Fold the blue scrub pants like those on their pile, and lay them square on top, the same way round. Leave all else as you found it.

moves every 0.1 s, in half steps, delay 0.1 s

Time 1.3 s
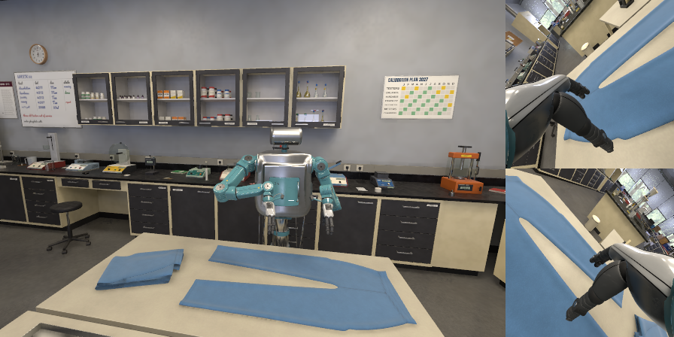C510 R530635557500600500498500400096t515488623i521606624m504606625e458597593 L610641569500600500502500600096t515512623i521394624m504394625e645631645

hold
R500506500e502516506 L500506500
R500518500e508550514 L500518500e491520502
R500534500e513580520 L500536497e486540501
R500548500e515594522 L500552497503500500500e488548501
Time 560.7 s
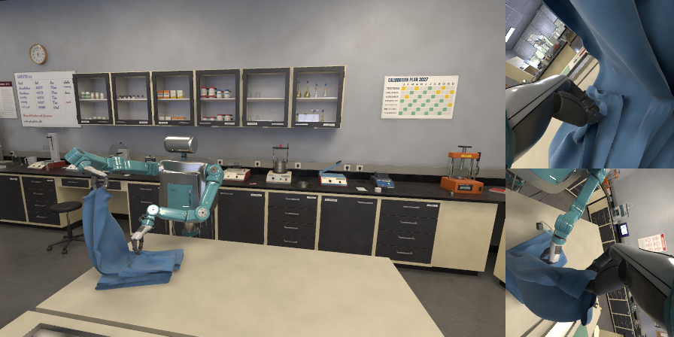C510 R313582534515590459596496527001t515536625i522551626m505553627e293561608 L350666542503599488521511597000t515464626i522451625m508450627e422633598

L484508505499482496500e469486496
L485510507499484496500e472486499
L488510507499486496500e474486500
L488512507500486497500e476488501
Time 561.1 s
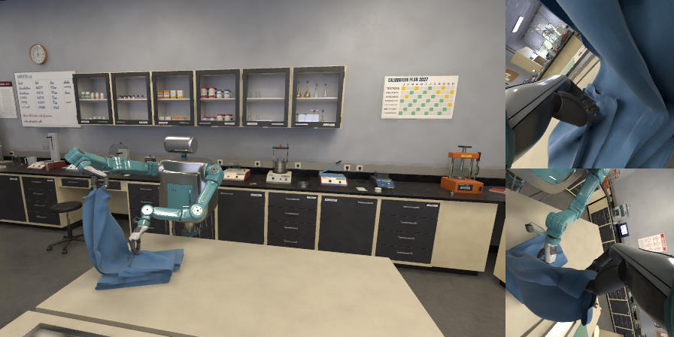C510 R313582534515590459596496527001t515536625i522551626m505553627e293561608 L347668543508599488510512599000t515464626i522451625m508450627e416630598

L489512506499488498500e479488499
L492508503499490498500e483490498
L497504502e489494499
L498502501500498500500e494498499
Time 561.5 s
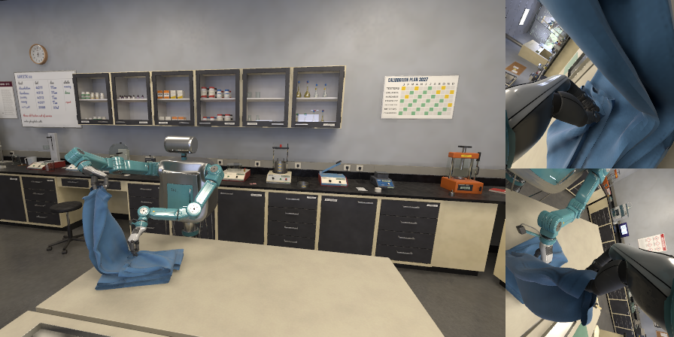C510 R313582534515590459596496527001t515536625i522551626m505553627e293561608 L346670544510599488503512599000t515464626i522451625m508450627e412628598

hold
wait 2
L500502500t504470487i497516492m497511494
L502504499503500500500t502487494i499501498m496499497e501494492
L502504499t501507499i500484501m496484499e501490489
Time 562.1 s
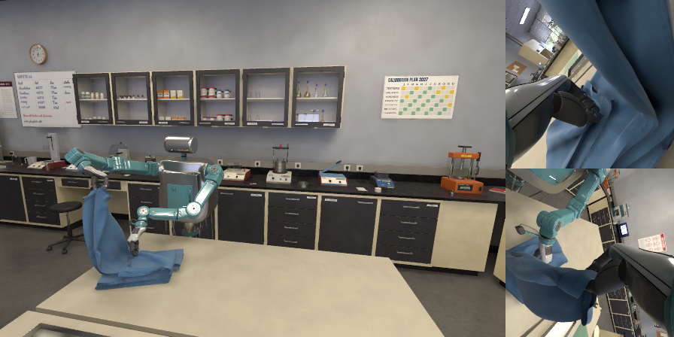C510 R313582534515590459596496527001t515536625i522551626m505553627e293561608 L346670544510599488503512599000t515464625i522451625m508450627e412628598

L499504498t500515499i499479500m497480499e501490489
Lt501519500i499479500m498481499e501492492
L500502500502500499500t500512500
L500502500503500500500t500504500i500495500m500496500e503490490
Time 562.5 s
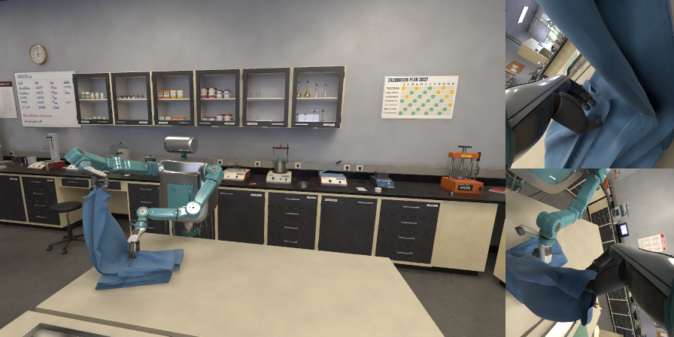C510 R313582534515590459596496527001t515536625i522551626m505553627e293561608 L346671543510599489503511599033t515477624i521430625m504430625e413626595

Le503490490
L500500503i500501500
L498498504t500499500m500501500e501492492
L498500507502500499500e500490490
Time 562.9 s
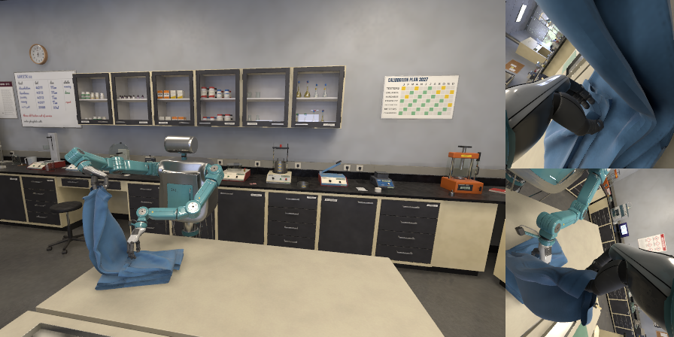C510 R313582534515590459596496527001t515536625i522551626m505553627e293561608 L346671544509599490503510599036t515479624i521427625m504427625e413625594

L498500507e498490491
L496500508503500500500e499492493
L496498508e499492493
L498498507e501492494
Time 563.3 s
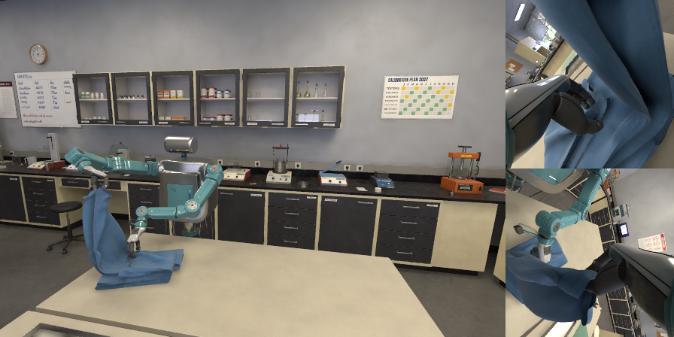C510 R313582534515590459596496527001t515536625i522551626m505553627e293561608 L345671546510599491503508600035t515478624i521428625m504428625e413622592

L498498507e501492494
L499496506e504492492
L501494504502504499500e507490489
L504486502502506499500e513488484
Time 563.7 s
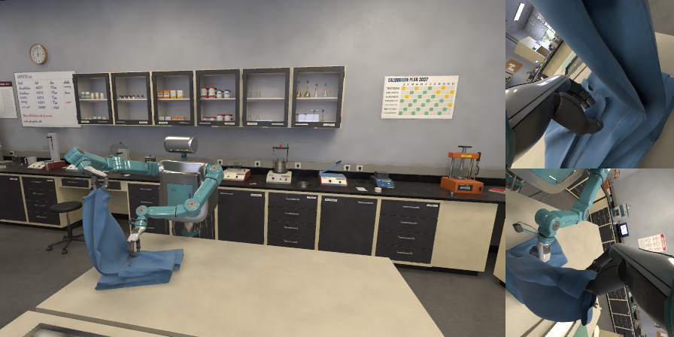C510 R313582534515590459596496527001t515536625i522551626m505553627e293561608 L345671547510599492504508600035t515478624i521428625m504428625e413621590

L507476502500506500500e519486482
L510468503501506502500e522488483
L510462503501508502500e520488484
L511462501500508500500
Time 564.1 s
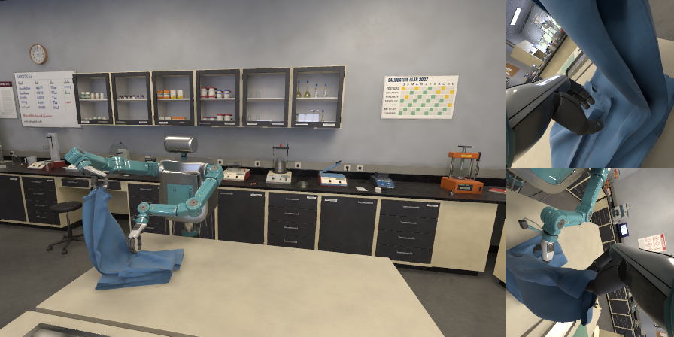C510 R313582534515590459596496527001t515536625i522551626m505553627e293561608 L346665547509599491508508599035t515478624i521428625m504428625e416619587

L511464501500510500500
L514464499500516500500
L516464498500522500500
L516466498501528502500
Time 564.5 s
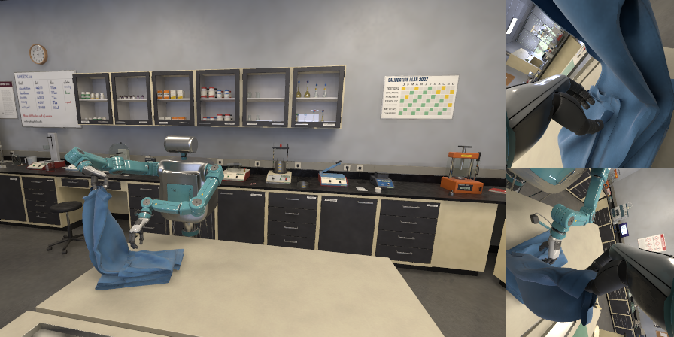C510 R313582534515590459596496527001t515536625i522551626m505553627e293561608 L349657547508599490520508598035t515478624i521428625m504428625e424616583

L518466496501530502500
L520466497501530502500
L522466495501530502500
L523466494501530502500
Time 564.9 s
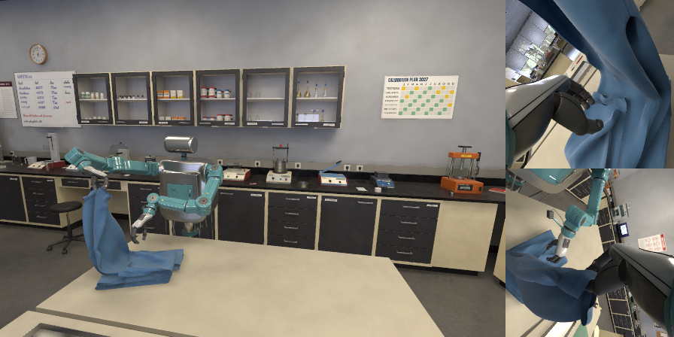C510 R313582534515590459596496527001t515536625i522551626m505553627e293561608 L353650546505599489539508592035t515478624i521428625m504428625e432614581

L527464492501530502500
L528464491501530502500
L531464491501530502500
L531464491501530502500
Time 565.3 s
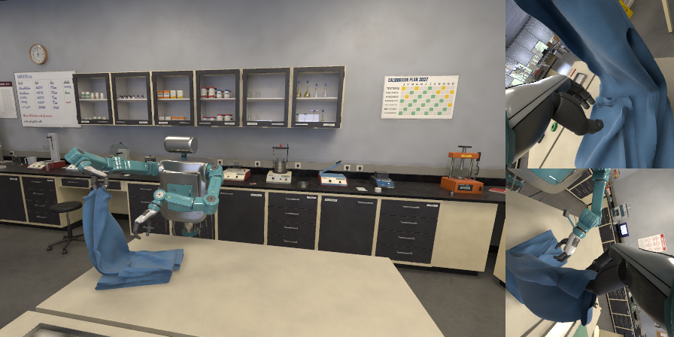C510 R313582534515590459596496527001t515536625i522551626m505553627e293561608 L359642545501599489560508579035t515478624i521428625m504428625e445609578

L533462490501530502500
L534462488501530502500
L537462486501530502500
L540462486501530502500
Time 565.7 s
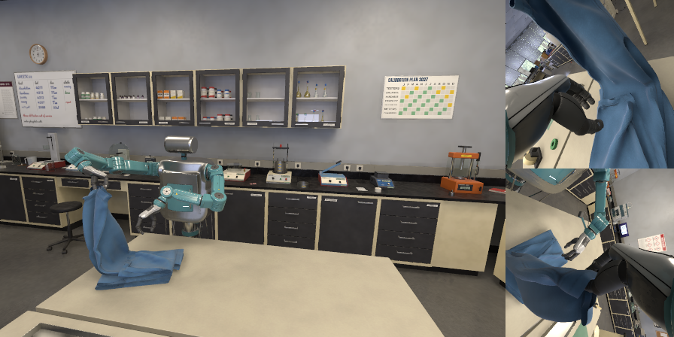C510 R313582534515590459596496527001t515536625i522551626m505553627e293561608 L365635543498599490574509566035t515478624i521428625m504428625e453606577

L540460486501530502500
L540460486501532502500
L543460484501530502500
L545460482501530502500
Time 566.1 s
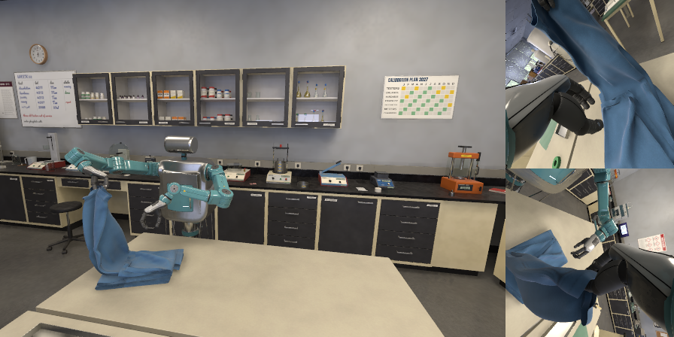C510 R313582534515590459596496527001t515536625i522551626m505553627e293561608 L375625539494599491589509546035t515478624i521428625m504428625e464599578

L543462484501528502500
L527474489500518500500
hold
L500500500500502500500
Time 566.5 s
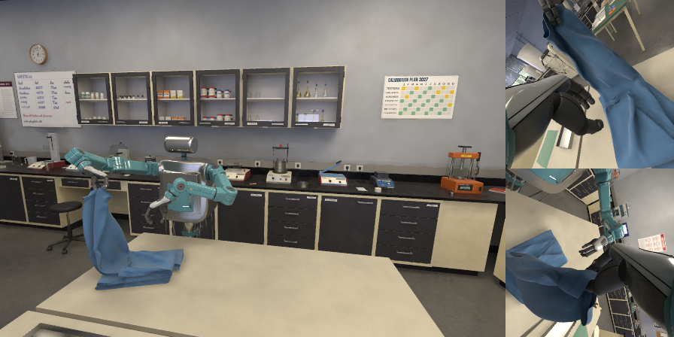C510 R313582534515590459596496527001t515536625i522551626m505553627e293561608 L380620537492599492594510533035t515478624i521428625m504428625e468596578

hold
hold
hold
hold
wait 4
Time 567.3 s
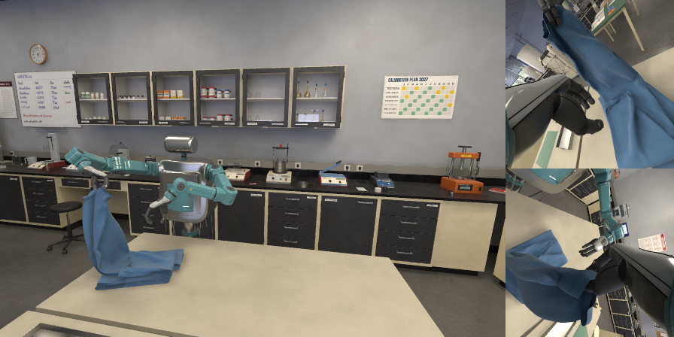C510 R313582534515590459596496527001t515536625i522551626m505553627e293561608 L380620537492599492594510533035t515478624i521428625m504428625e468597578

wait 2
L493508498500492500500t500504500i500496500m500496500
L485518497500484497500t500510500i500490500m500490500
L479526496500478497500t500511500i500490500m500490500
L478526497499476498500t500508500
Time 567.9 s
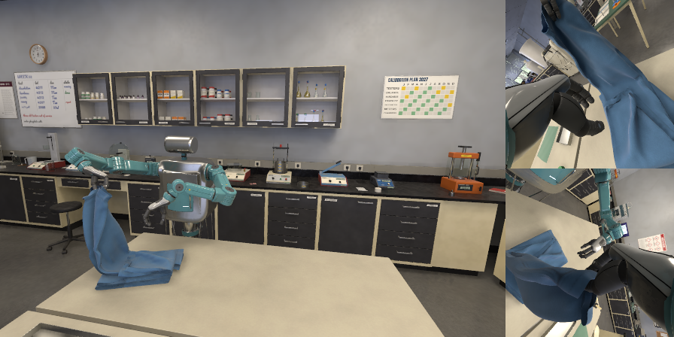C510 R313582534515590459596496527001t515536625i522551626m505553627e293561608 L378623536494599492591509540047t515484624i521422625m504422625e467597578

L476528496499474498500m500497500
L473530495499474498500
L473534495500472497500
L473536495500468497500
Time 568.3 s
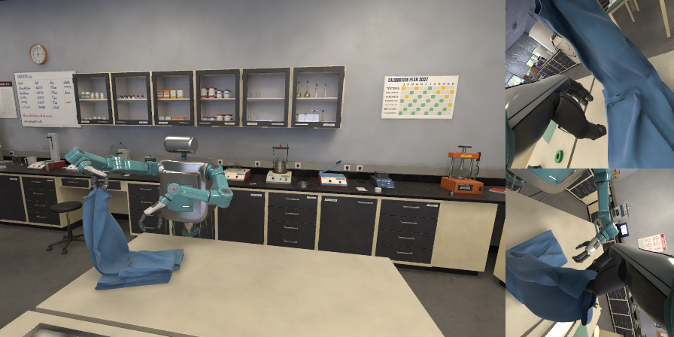C510 R313582534515590459596496527001t515536625i522551626m505553627e293561608 L373630535498600491581507559057t515489624i521418625m504417625e460601577

L473536495500466497500
L472536494500466497500
L472538494498466497500
L473540495498464497500
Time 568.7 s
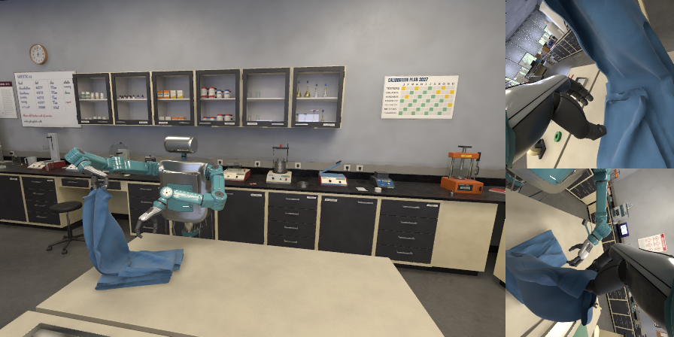C510 R313582534515590459596496527001t515536625i522551626m505553627e293561608 L367638534502600491564506577057t515489624i521418625m504417625e451605576

L475540494499462496500
L475538494500462497500
L476538496500462497500e444510503
L479538496499462496500
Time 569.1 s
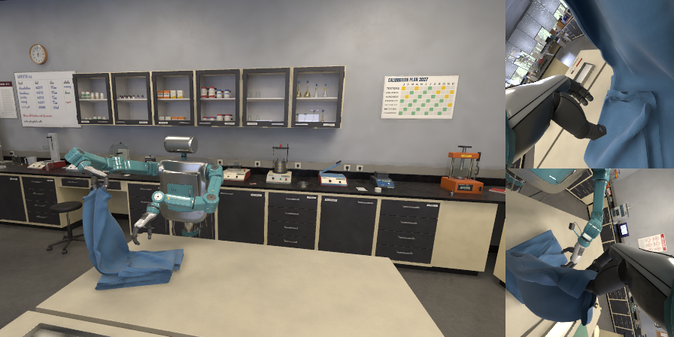C510 R313582534515590459596496527001t515536625i522551626m505553627e293561608 L362646533507600493540504591057t515489624i521418625m504417625e440608577

L481536495499462496500
L481538495499462496500
L483538495500468497500
L485536497499476498500
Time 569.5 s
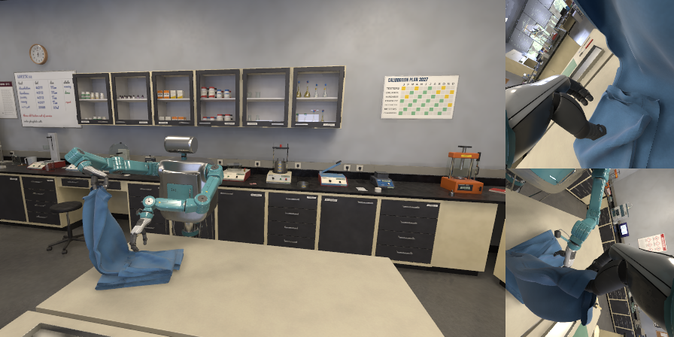C510 R313582534515590459596496527001t515536625i522551626m505553627e293561608 L359653532511599495517503598057t515489624i521418625m504417625e430610579

L488534497499484498500
L488532497500486497500
L490530497502488499500
L490530497500488500500
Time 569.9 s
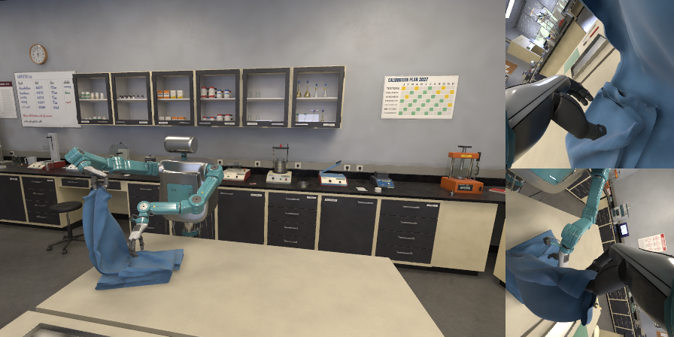C510 R313582534515590459596496527001t515536625i522551626m505553627e293561608 L356660531513599497504503600057t515489624i521418625m504417625e421612582

L490528497500490500500e475498507
L492526499500490500500e475492504
L493522498500490500500e478492505
L496522498502490499500e478496507
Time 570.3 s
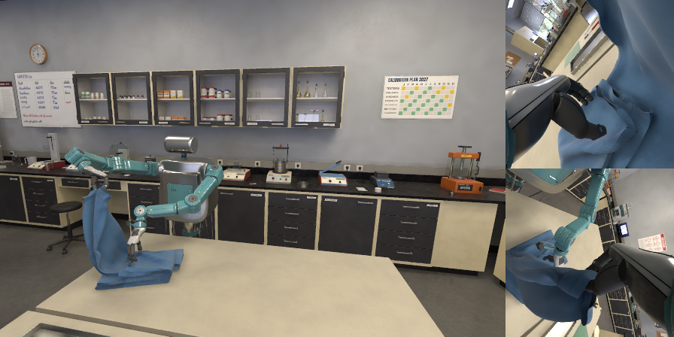C510 R313582534515590459596496527001t515536625i522551626m505553627e293561608 L354667531513599498496502600057t515489624i521418625m504417625e415612584

L496520498502492499500e479496506
L496518498500492500500e481494505
L499516498500492500500e484494505
L497514500500494500500e484494505
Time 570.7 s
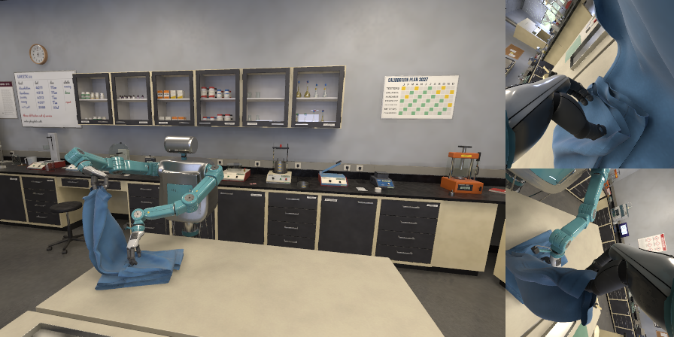C510 R313582534515590459596496527001t515536625i522551626m505553627e293561608 L354670530514599500490502599057t515489624i521418625m504417625e411611585

hold
L500502500
hold
hold
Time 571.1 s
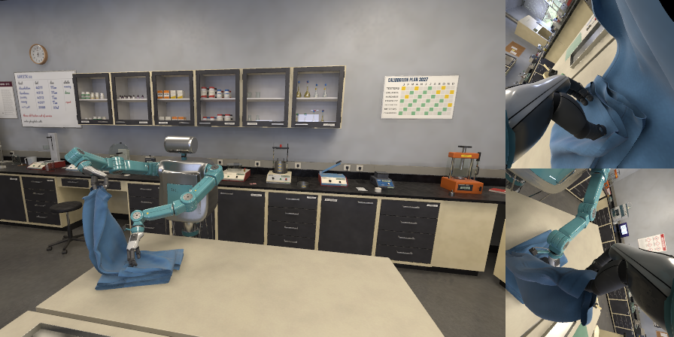C510 R313582534515590459596496527001t515536625i522551626m505553627e293561608 L353672530514599500488502599057t515489624i521418625m504417625e409610586

hold
L501502494t500505500i500495500m500495500
L500502487t500510500i500489500m500489500
L500502484t500515500i500484500m500484500e489486499
L502502486t500516499i500486500m500482500e490484497
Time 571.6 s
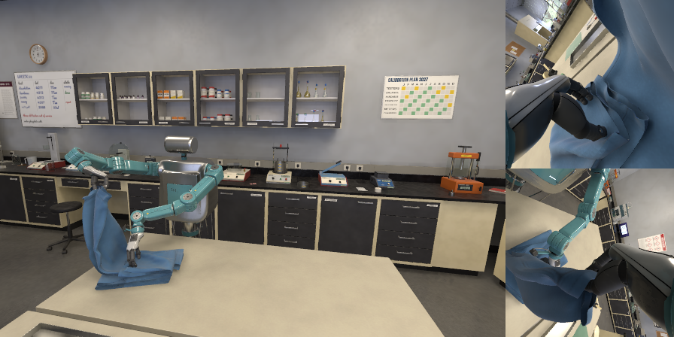C510 R313582534515590459596496527001t515536625i522551626m505553627e293561608 L353672529514599500488502599065t515493624i521413626m504413625e409610586

L503502488t500514499i500489500m500486500e492490499
L501502492i500494499e493496501
L501502494503500500500i500495499e494498502
L501500494e494498502
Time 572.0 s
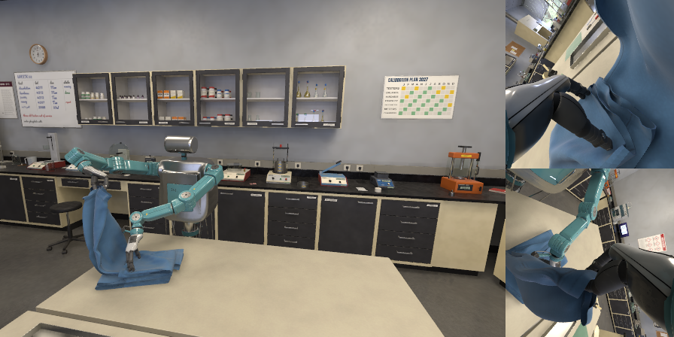C510 R313582534515590459596496527001t515536625i522551626m505553627e293561608 L354673527514599500488502599096t515511623i521397625m504394626e407608586

L501500494e496498501
hold
L500500497
L500500497
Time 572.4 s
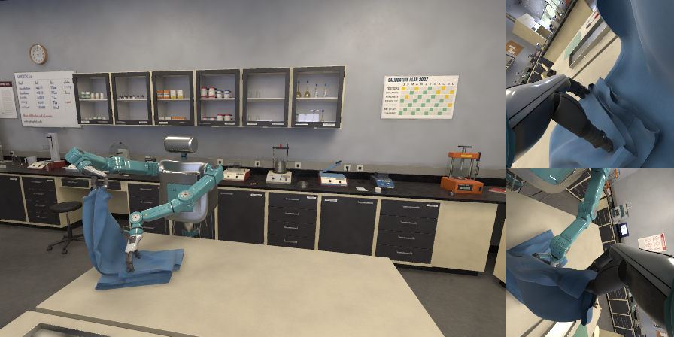C510 R313582534515590459596496527001t515536625i522551626m505553627e293561608 L354673526514599501488500599096t515512623i521394624m504394626e406607586

L500500497
hold
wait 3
L500500503
L498498507
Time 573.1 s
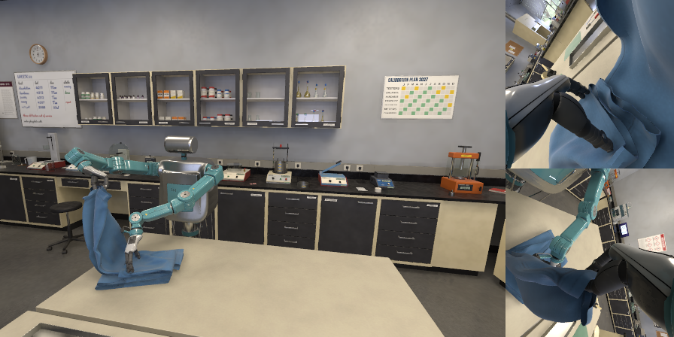C510 R313582534515590459596496527001t515536625i522551626m505553627e293561608 L354673525514599501488500599096t515512623i521394624m504394626e406607586

L499496511497500500500
L498496514
L500498516497500500500
L497500515
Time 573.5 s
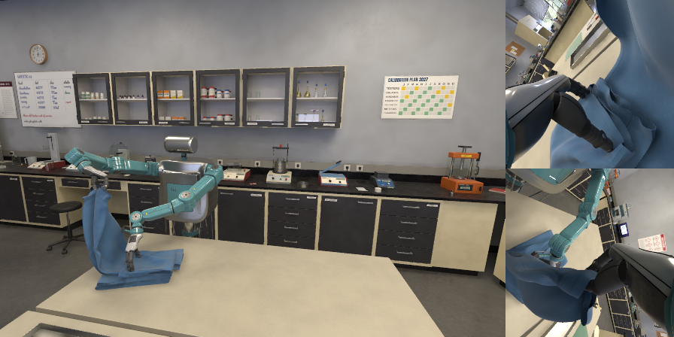C510 R313582534515590459596496527001t515536625i522551626m505553627e293561608 L353672527514599500488502599096t515512623i521394624m504394626e408608585

L497502515
L498500517
L499500518
L498500520
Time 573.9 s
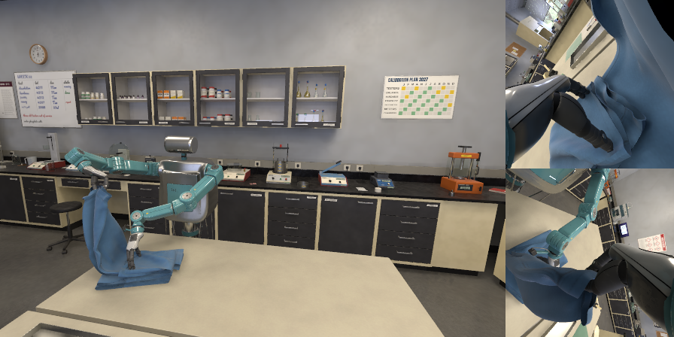C510 R313582534515590459596496527001t515536625i522551626m505553627e293561608 L353672531514599499488503599096t515512623i521394624m504394626e410609585

L498500520499500498500
L496500518
L496502518
L498502517
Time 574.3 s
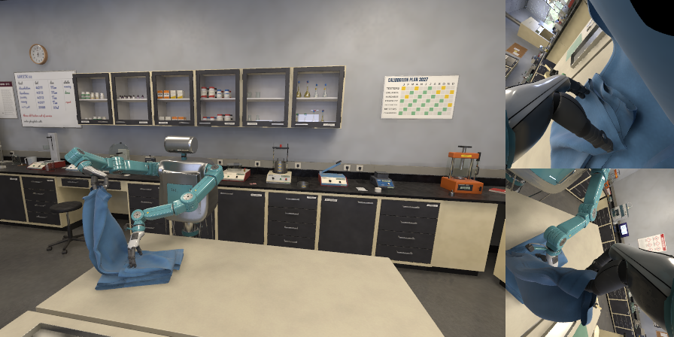C510 R313582534515590459596496527001t515536625i522551626m505553627e293561608 L352672535515599498488503599096t515512623i521394624m504394626e410610585

L498502517
L500500516
L500500513
L499500508
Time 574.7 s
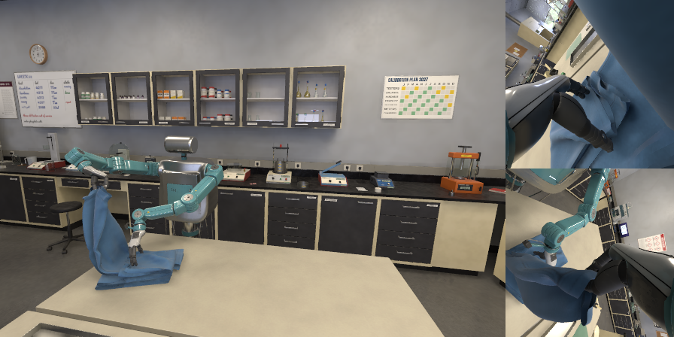C510 R313582534515590459596496527001t515536625i522551626m505553627e293561608 L352672538515599498488503599096t515512623i521394624m504394626e411611585

L499498506
L501490504
L504482502
L506470501498500501500
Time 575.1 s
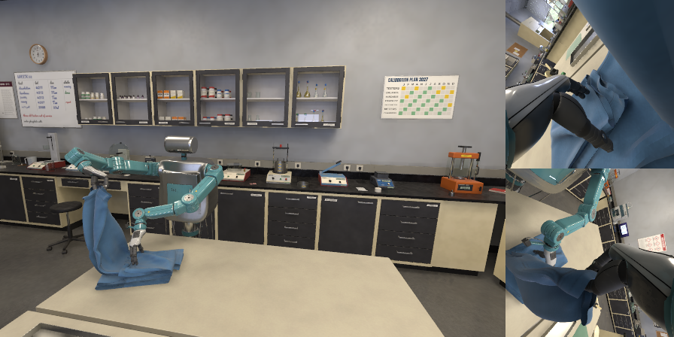C510 R313582534515590459596496527001t515536625i522551626m505553627e293561608 L352672539515599498488503599096t515512623i521394624m504394626e412611585

L510460500
L510454500e518478481
L510454500
L507470499
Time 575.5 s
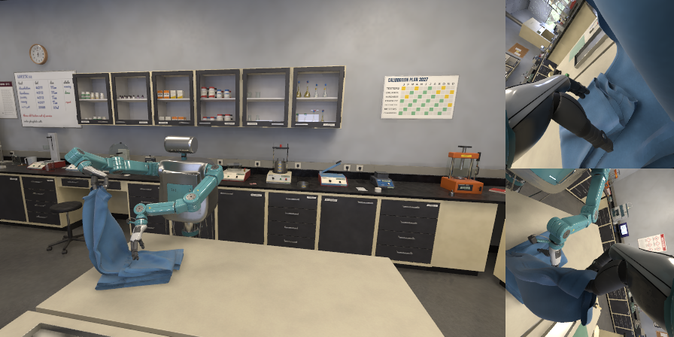C510 R313582534515590459596496527001t515536625i522551626m505553627e293561608 L354664539514599497488504599096t515512623i521394624m504394626e415609582

hold
hold
hold
hold
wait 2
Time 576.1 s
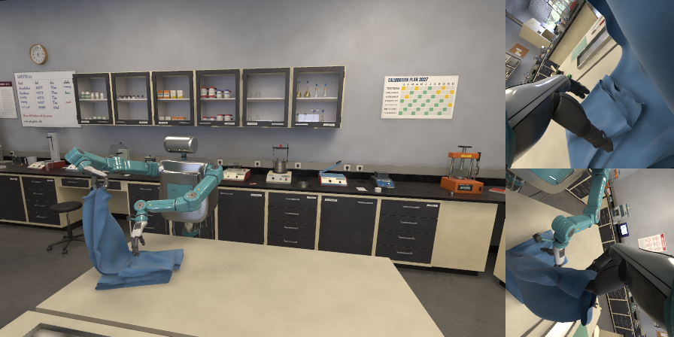C510 R313582534515590459596496527001t515536625i522551626m505553627e293561608 L355660539514599498488504599096t515512623i521394624m504394626e417607581

L500502500
hold
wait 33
L508492501500504500500
L516486500500510500500
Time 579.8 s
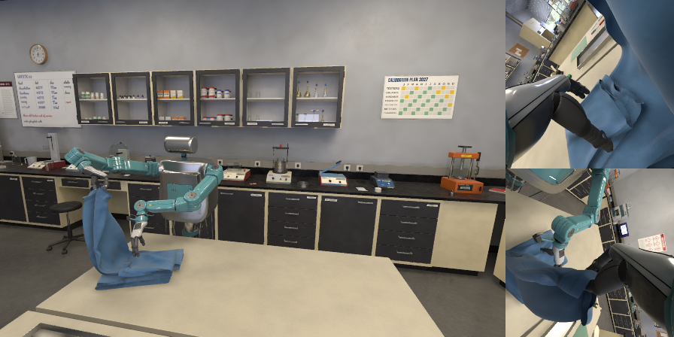C510 R313582534515590459596496527001t515536625i522551626m505553627e293561608 L355660539514599498488504599096t515512623i521394624m504394626e418607580

L521480501500514500500
L521478501501516502500
L523476500501516502500
L526474500500518500500
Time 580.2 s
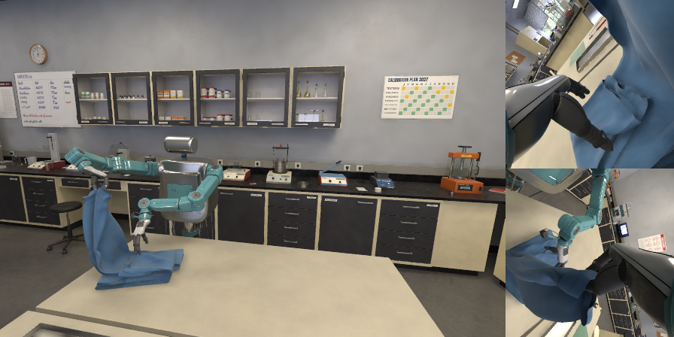C510 R313582534515590459596496527001t515536625i522551626m505553627e293561608 L359656539513599496499504600096t515512623i521394624m504394626e426605577

L526470500500520500500
L526468500500520500500
L526466500500520500500
L526464500500522500500
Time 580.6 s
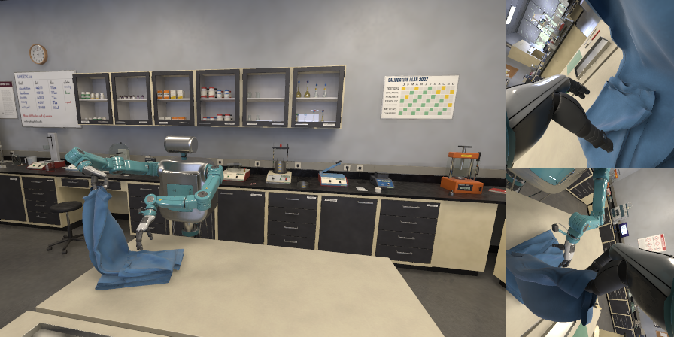C510 R313582534515590459596496527001t515536625i522551626m505553627e293561608 L364651539513599494511504599096t515512623i521394624m504394626e434603575

L524460499501522502500e549474492
L524458499501524502500e549470492
R504500502 L523454500501524502500
R507500502 L520452500500524500500
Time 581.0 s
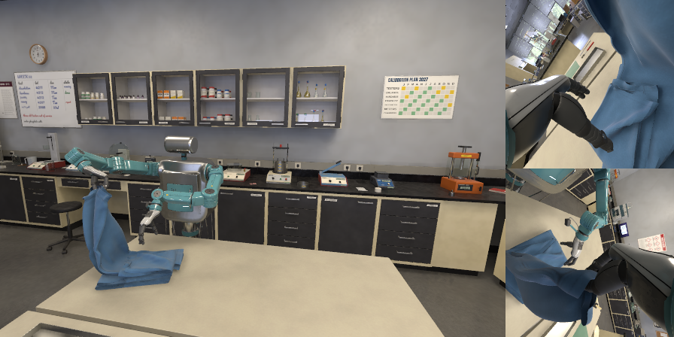C510 R313582534515590459596496527001t515536625i522551626m505553627e293561608 L369641539511599492530504595096t515512623i521394624m504394626e446597573

R508498504 L517448499498526501500
R508498504 L516446498500528500500
R511500504 L513438497500530500500
R512500503 L512432499499530498500
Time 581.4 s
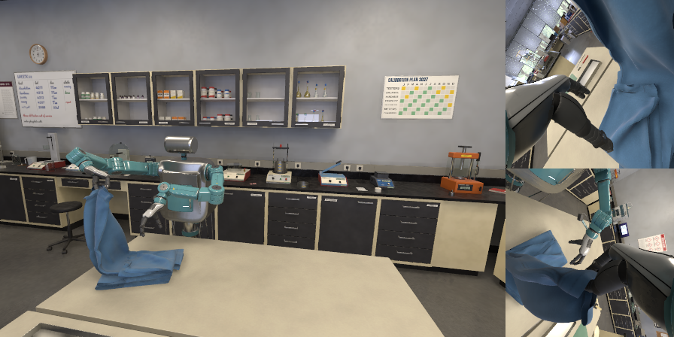C510 R315582534515590459596496527001t515536625i522551626m505553627e290562609 L373630539509599490548505588096t515512623i521394624m504394626e454592573

R514500504 L513426497499530498500
R514500504 L512420496499530498500e523452500
R514500504502500499500 L512416496499530498500
R515500506 L511416494499530498500
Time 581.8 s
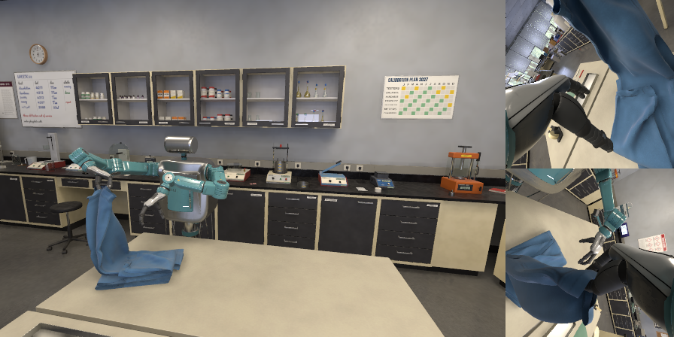C510 R317583535515590459596496527001t515536625i522551626m505553627e289564610 L375614538507599487566506575096t515512623i521394624m504394626e459583573

R518502506 L509416493499530498500
R517502505501500502500 L509418493499530498500
R517502505 L508422494499530498500
R518502506 L508426494499530498500
